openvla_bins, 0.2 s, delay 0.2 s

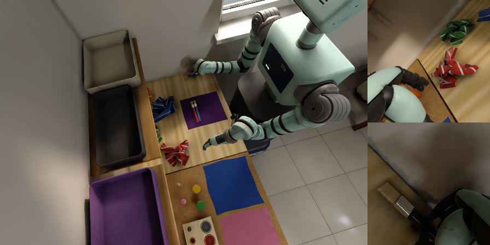R 85 -344 1175, 7 40 92, -22 -89 40, 4, tips 15 26 90, 16 49 92, 5 37 54. L 147 105 787, 7 40 92, 96 -26 4, 81, tips 13 10 103, 18 -89 104, 3 -90 105. Base. Camera 955, -7 -40 -92

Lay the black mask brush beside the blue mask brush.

127 129 115 127 124 118 0 128 128 128 128 128 128 128 128 128 128 128 128 128 128 128 255 128 128 128 128 128 128 128 128 128 128 128 128
